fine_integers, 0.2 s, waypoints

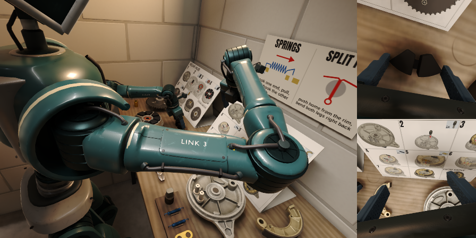R 536 -229 1154, 42 0 -91, 0 -100 0, 102. L 570 122 895, 35 -7 -93, -21 -98 0, 90. Base. Camera 11 -512 1454, 55 64 -54, 78 -62 7
53633,-22929,115430,30650,55,6739,10156,57028,12200,89464,30348,-3166,5670,8956,0,0,0

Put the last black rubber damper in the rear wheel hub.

53617,-22945,115479,30734,166,6774,10156,56717,12289,96794,30344,-3161,5675,7758,-17,-50,-12
